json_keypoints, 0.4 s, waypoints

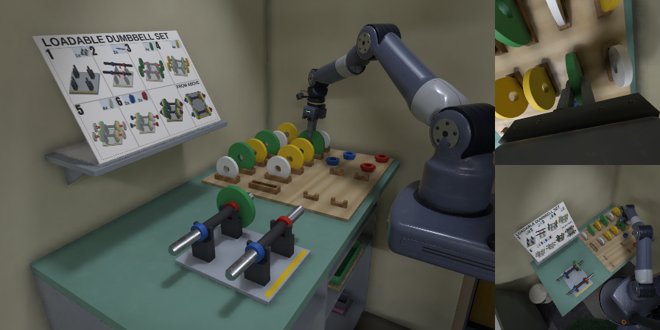R 587 -381 108, 12 0 -99, 0 -100 0, 15. Base. Camera 29 863 517, 53 -76 -37, -83 -56 -3
{"arm": {"points": [572.9, -381.6, 227.1, 587.1, -363.6, 108.0, 587.2, -398.5, 107.8]}, "base": [0.0, 0.0, 0.000]}

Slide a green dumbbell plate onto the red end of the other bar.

{"arm": {"points": [571.3, -381.1, 257.6, 585.6, -370.6, 138.5, 585.7, -391.1, 138.5]}, "base": [-0.2, -0.2, 0.000]}
